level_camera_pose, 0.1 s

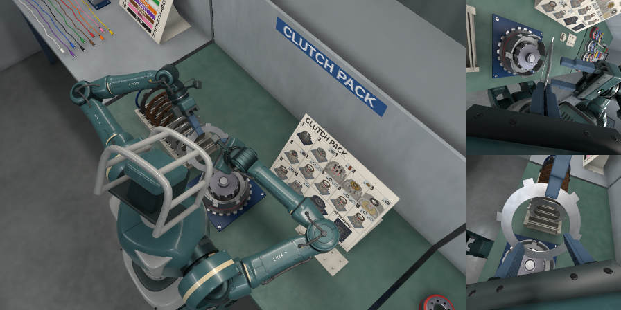R -62 1209 677, -43 73 54, 46 -34 82, 72. L -125 1177 741, 44 71 -55, 45 -71 -55, 2. Base. Camera 2328, -1 88 48, 100 1 0
R484802419457573554546466582072 L469794435544571445545429445002 B500500500

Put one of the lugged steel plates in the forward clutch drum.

R482801421456571554545465582072 L469794435544571445545429445000
